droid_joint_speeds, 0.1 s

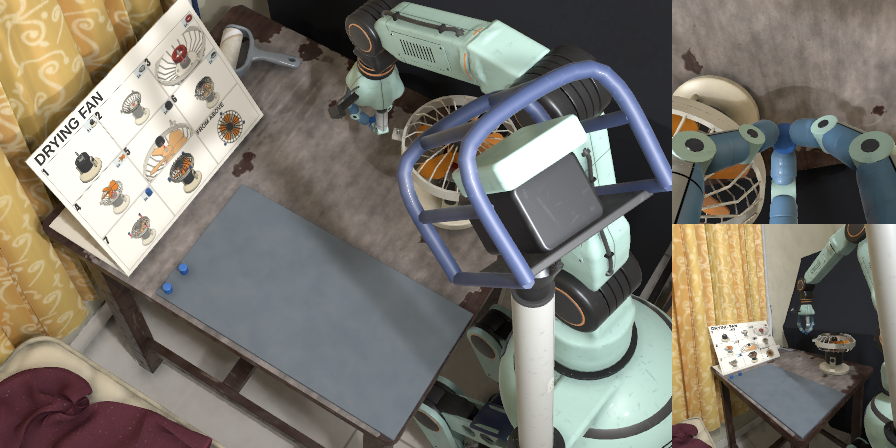R joints 5 4 104 2 60 28, 417 -35 216, 1 1 -100, 83 -55 0, 11, tips 0 -13 146, 12 6 146, -12 7 146. Torso joints 155. Base. Camera -200 739 1664, 32 -35 -88, -76 -65 -2

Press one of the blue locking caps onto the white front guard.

[0.21, -0.09, 0.17, 0.05, -0.07, -0.23, 1.00, 0.000, 0.000, 0.000, 0.000, 0.000, 0.000, 0.000, 0.000, 0.000, 0.000, 0.000, 0.000, 0.00]
